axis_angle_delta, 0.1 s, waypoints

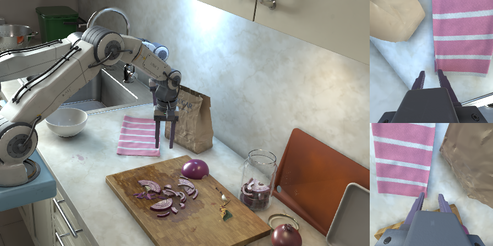R 796 -63 39, 0 0 -100, 89 -46 0, 36. L 918 163 40, 11 -6 -99, -88 46 -12, 33. Camera 106 -1168 780, 51 73 -45, 84 -54 8

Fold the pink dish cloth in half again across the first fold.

right position: -2.0 -3.1 4.7; rotation: -0.20 -0.52 0.83 0.2; gripper: 4.0
left position: -2.8 2.0 1.8; rotation: 0.11 0.35 0.93 5.0; gripper: 3.8
